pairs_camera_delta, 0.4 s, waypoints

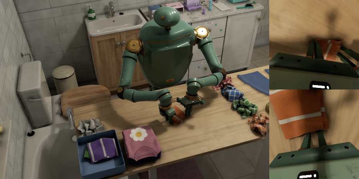R 214 191 1728, 21 74 64, 52 47 -71, 24. L 335 154 1751, -7 87 49, -89 17 -43, 6. Base. Camera 1243, -7 -78 -62

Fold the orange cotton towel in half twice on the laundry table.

R: position x=-1 y=+2 z=+1 rotation rx=-0.1 ry=-0.1 rz=+0.1 grip=+1 | L: position x=+0 y=+1 z=+0 rotation rx=+0.0 ry=+0.1 rz=+0.0 grip=-3 | base forward=+0 left=+0 turn_left=+0.0
